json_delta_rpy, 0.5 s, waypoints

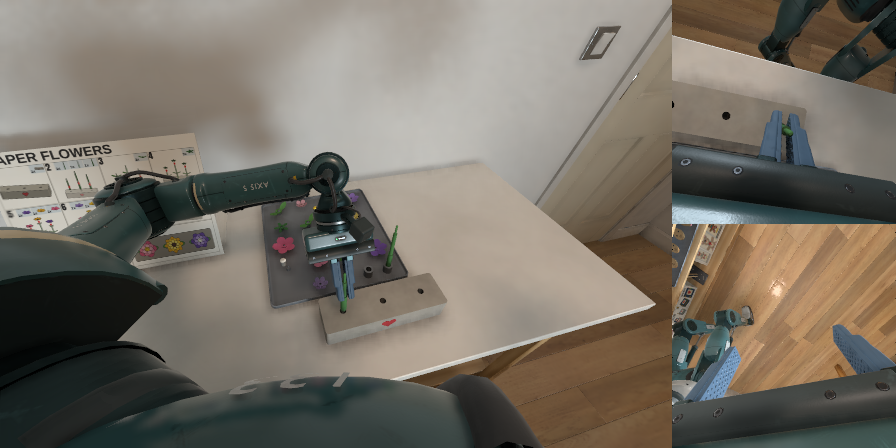R 229 -542 1149, 0 0 -100, 0 -100 0, 110. L 333 130 949, -38 -33 -87, -65 76 0, 7. Base. Head 26 44. Camera 103 36 1355, 65 31 -70, 44 -90 0

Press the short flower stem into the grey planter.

{"right": {"position": {"x": 0.1, "y": 0.0, "z": 0.0}}, "left": {"position": {"x": -0.1, "y": 2.3, "z": -3.2}, "grip": 0.00}, "base": {"forward": 0.1, "left": -0.2, "turn_left": 0.0}, "head": {"pan": -0.1, "tilt": 0.0}}
